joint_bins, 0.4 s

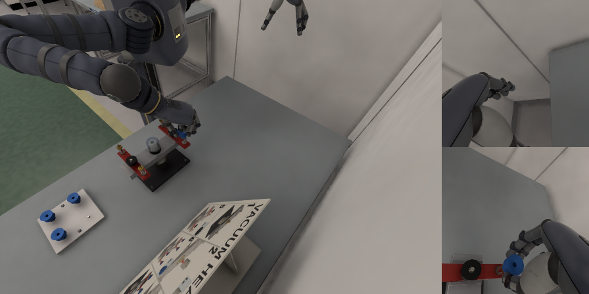R joints 67 125 -71 122 127 -54 -45, 300 -465 150, 0 0 -100, 83 55 0, 19, tips 15 27 124, 24 62 125, 6 61 125, -10 43 56, -22 42 51. L joints 111 4 -79 85 -107 98 -102, 523 -84 313, 0 0 -100, -100 0 0, 96, tips 15 12 123, 21 -106 124, 4 -106 125, -13 -107 122, -28 -104 102. Torso joints 622. Base. Camera 487 -830 587, -12 61 -78, 97 23 3

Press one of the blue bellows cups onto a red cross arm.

128 128 128 128 128 128 128 67 125 102 136 130 142 132 129 142 133 128 128 128 128 128 128 128 128 128 128 128 128 128 255 128 128 128 128 128 128 128 128 128 128 128 128 128 128 128 128 128 128 128
